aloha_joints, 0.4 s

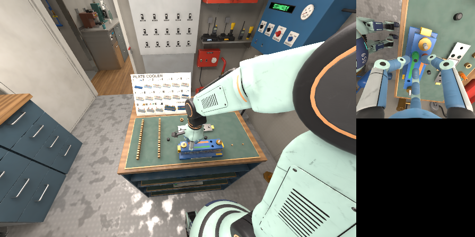R joints -18 9 128 -2 40 36, 346 110 143, 0 0 -100, 96 -28 0, 28, tips 0 -22 146, 19 11 147, -19 11 147. Torso joints 321. Base. Head -5 49. Camera 45 203 680, 66 -5 -75, -8 -100 0
[-0.309, 0.152, 2.230, -0.032, 0.690, 0.622, 0.20, 0.000, -0.022, 0.146, 0.019, 0.011, 0.147, -0.019, 0.011, 0.147, 0.321, 0.000, 0.000, 0.000, -0.080, 0.849]

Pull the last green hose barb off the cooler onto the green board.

[-0.310, 0.202, 2.255, -0.035, 0.614, 0.626, 0.20, 0.000, -0.023, 0.147, 0.019, 0.011, 0.147, -0.019, 0.011, 0.147, 0.321, 0.000, 0.000, 0.000, -0.080, 0.849]
